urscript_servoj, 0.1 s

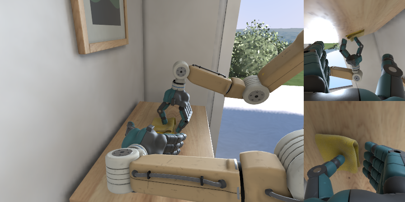R joints 26 17 84 17 -104 -165, 563 -311 993, 9 -1 -100, -98 16 -9, 54, tips 0 -41 180, 43 38 184, 14 38 184, -14 38 184, -43 38 184. L joints 45 5 37 81 -83 154, 611 -53 1067, -5 -95 -31, 95 -14 28, 156, tips 0 96 180, 43 -93 184, 14 -93 184, -14 -93 184, -43 -93 184. Torso joints 724. Camera 506 472 1423, 19 -91 -38, -98 -20 0
servoj([0.4624, 0.3029, 1.4678, 0.2987, -1.8207, -2.8779]) # right
rq_move(167) # right
set_thumb([0.000, -0.041, 0.180]) # right
set_index([0.043, 0.038, 0.184]) # right
set_middle([0.014, 0.038, 0.184]) # right
set_ring([-0.014, 0.038, 0.184]) # right
set_little([-0.043, 0.038, 0.184]) # right
servoj([0.7889, 0.0887, 0.6439, 1.4212, -1.4497, 2.6958]) # left
rq_move(0) # left
set_thumb([0.000, 0.096, 0.180]) # left
set_index([0.043, -0.093, 0.184]) # left
set_middle([0.014, -0.093, 0.184]) # left
set_ring([-0.014, -0.093, 0.184]) # left
set_little([-0.043, -0.093, 0.184]) # left
set_torso([0.724])

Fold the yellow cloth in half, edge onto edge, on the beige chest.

servoj([0.4584, 0.3015, 1.4642, 0.2973, -1.8058, -2.8798]) # right
rq_move(170) # right
set_thumb([0.000, -0.040, 0.180]) # right
servoj([0.7898, 0.0888, 0.6424, 1.4215, -1.4495, 2.6952]) # left
